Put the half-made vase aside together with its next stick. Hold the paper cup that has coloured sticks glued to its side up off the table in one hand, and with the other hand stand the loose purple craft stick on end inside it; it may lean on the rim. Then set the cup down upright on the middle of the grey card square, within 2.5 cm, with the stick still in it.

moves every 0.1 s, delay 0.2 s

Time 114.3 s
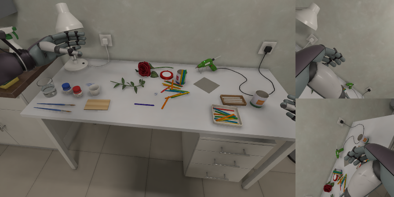C543 R597577328435505576571539559114t515476637i521609641m504609641r487610636l472611618e551536214 L445558378597505523523502403114t515524637i521391641m504391641r487390636l472389618e427535258

hold
Lm500502500
Li498500500m500520499r500512501l500503502
Li496500500m500552482r501549491l498528508
Li495500500m502564459r502570464l501567494
Li496500500m503545446r503556439l505573459
Lr502525454l506540441
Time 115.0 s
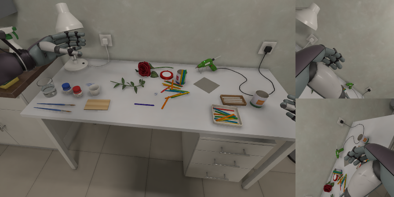C543 R597577328435505576571539559114t515476637i521609641m504609641r487610636l472611618e551536214 L445558378597505523523502403111t515524637i520391641m504407640r488400637l472392620e427535258

Lm501504484r502504476l504509459
Lm500501495r501499491l502498483
Rt500501500i500499500m500499500r500499500l500499500 Lt500499500i500501500r500499495l501499494
R500502503500499499500t500511502i500488500m500488500r500488500l501490503 L502502500500500501500t500489502i500512500
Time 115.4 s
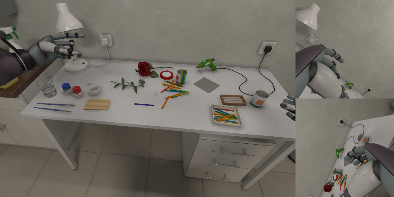C543 R597577328435505576571539559114t515476637i521609641m504609641r487610636l472611618e551536214 L445558378597505523523502403082t515525637i515391641m507465582r491469575l477469569e427535258

R500505510500499498500 L505505501500501503500t500486502i500512500
R499510522501497496500t500506502i500501500m500501500r500495500l500497501 L510512504500501507500t500486502i500512500
R498517535501496494500t500515502i500496501m500499500r500497500l500497500 L515520506499502511500i500512500
R496523548502494491500t500502500i500500499m500499500 L522530509499503516500i500512498
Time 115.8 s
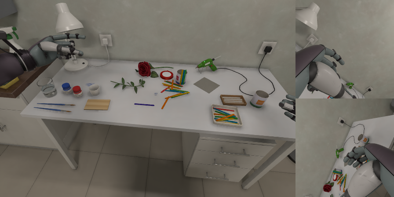C543 R597578330434505575571538559099t515485639i521599641m504599641r487600636l473602621e552536215 L446559378597506523523502403068t515516639i515401641m507465580r491468571l478468563e427535258

R494528558501494489500t500513501i500491500m500493500 L528537511498504520500i500512492
R491530564501494488500t501527501i499484500m500490500 L532542512499504524500t500495498i500514483
R489530566500494488500t501534499i499481500m500489499 L533544512499504525500t500492496i500512486
R486530566500495488500t500483498i500506500m500502500 L534546512499504526500t500490490i500510492
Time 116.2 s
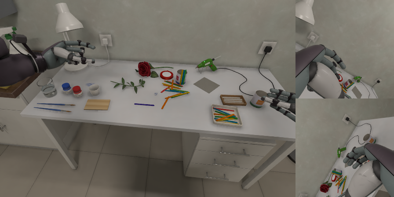C543 R596584342431510572570531564091t515492641i521598641m504599641r488597636l473599621e567534224 L451567380596520520519504402052t515507641i515415639m507465580r491468570l478468563e426535261

R484529565499496488500 L535546513498504525500t500489485i501509498
R481528565498497489500 L535546513498504525500t499489486i500505499
R479526565498498489500 L535547512498504526500t499489492i500503500
R478521563497500489500 L534545511499504525500t500490497
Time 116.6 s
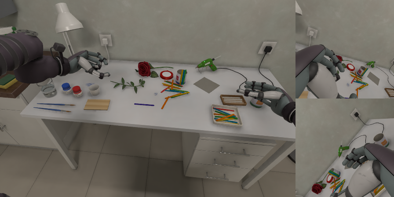C543 R591597369428522565569519570084t515496641i521593641m504595641r488597636l473599621e583535243 L464588385584552513511507401030t516494630i515433623m507465580r491468570l478468563e426536266

R478516560497502490500 L533541511500503523500t501498499i501505499m500500499r500500499l500500499
R478511555497503491500 L530538510500503521500t500504500i500501500m500500499l500500499
R480507550498504492500 L528534509500503519500t500498500m500500501l500500501
R482505545498505493500 L525531508500503518500t500496500m500500501l500500501
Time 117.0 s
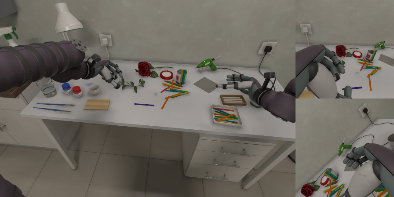C543 R583606392430534563570513571093t515488640i521596641m504596641r488597636l473599621e590540262 L476606389565576508504507400016t515482622i516437622m507465580r491468570l478468563e426537274

R483503542498505494500e489508536 L524530507500502516500r500500501
R483506541497505494500e478506539 L523530507499502516500t500497499i501504498m500500499r501500500l500500499
R483508541498506494500e467504541 L523531507499503516500t500499500i500499500r500500501
R483511541498507494500e458506543 L523532508500503517500i500499501e545500521
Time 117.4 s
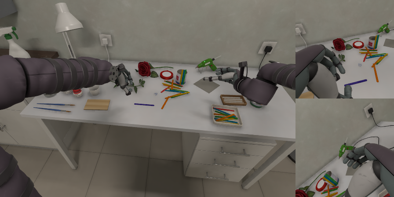C543 R577610409436542565574509567093t515488640i521596641m504596641r488597636l473599621e590545275 L485619392547588505498506400015t515481622i516437623m507465580r491468570l478468563e431538282

R482519544498508494500e464514546 L527536509500503519500m500500501e559502523
R481529548498509493500e470524550 L532539510500503521500
R482536547498510494500e475530550 L531538511500503521500
R484535542499509495500 L526534509500503519500
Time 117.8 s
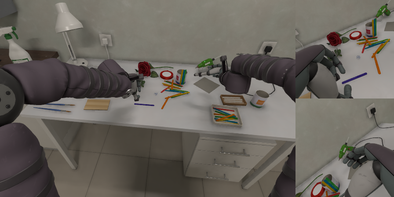C542 R571614424443548567578506563093t515488640i521596641m504596641r488597636l473599621e578546293 L490629396530595502495504400014t515480622i516437623m507465579r491468571l478468562e446537291

R488526531499508496500 L519525506500502514500r500500499
R492518521500506497500 L513517503500501509500
R496509510 L507508502500501505500
L503503500
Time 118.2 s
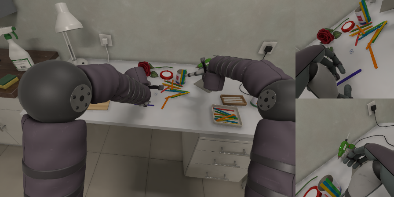C542 R564628442455554571585501553093t515488640i521596641m504596641r488597636l473599621e569556308 L500644400504600500490501401014t515480622i516437623m507465580r491468571l478468562e468540298

R499500500
hold
hold
R500499499
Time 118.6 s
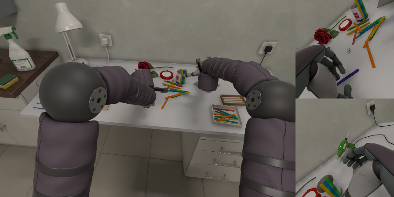C542 R563630445458554572586500551093t515488640i521596641m504596641r488597636l473599621e567559311 L502646401500600500489500401014t515480622i516437623m507465580r491468570l478468562e472542299

hold
L499499499
R500498498 L499499498
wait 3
R498503502 L500501501
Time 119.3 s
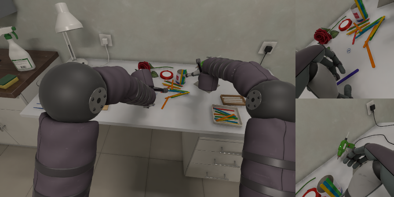C542 R563630445457554573586500551093t515488640i521596641m504596641r488597636l473599621e567559311 L502646400500600500489500401014t515480622i516437623m507465580r491468570l478468562e472542299

R496508507 L501504504
R493516514499500500500 L502508508
R491522521 L503512512
R488526526 L504515514
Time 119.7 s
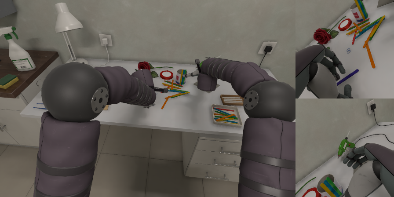C542 R562632446457554572586500551093t515488640i521596641m504596641r488597636l473599621e567560312 L502647401500600500489500401014t515480622i516437623m507465580r491468570l478468562e472542300

R486527528 L504518514
R486524527 L504518514
R487520524 L503518513
R489516520 L502515509
